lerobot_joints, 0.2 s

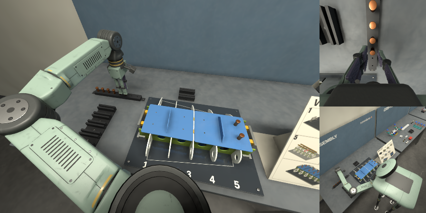R joints -66 102 83 89 78 97 77, 739 191 52, 0 0 -100, 98 -20 0, 28. Torso joints 604. Base. Head 0 49. Camera 234 0 481, 66 0 -75, 0 -100 0
{"j1.pos": -66.2, "j2.pos": 101.5, "j3.pos": 83.3, "j4.pos": 89.2, "j5.pos": 78.3, "j6.pos": 96.7, "j7.pos": 77.0, "grip.pos": 23, "t1.pos": 604.5, "forward.pos": 0.0, "left.pos": 0.0, "turn_left.pos": 0.0, "pan.pos": -0.1, "tilt.pos": 48.6}

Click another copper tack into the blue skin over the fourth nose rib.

{"j1.pos": -66.4, "j2.pos": 100.6, "j3.pos": 84.3, "j4.pos": 90.0, "j5.pos": 79.2, "j6.pos": 95.6, "j7.pos": 76.7, "grip.pos": 23, "t1.pos": 604.5, "forward.pos": 0.0, "left.pos": -0.1, "turn_left.pos": 0.0, "pan.pos": -0.1, "tilt.pos": 48.6}
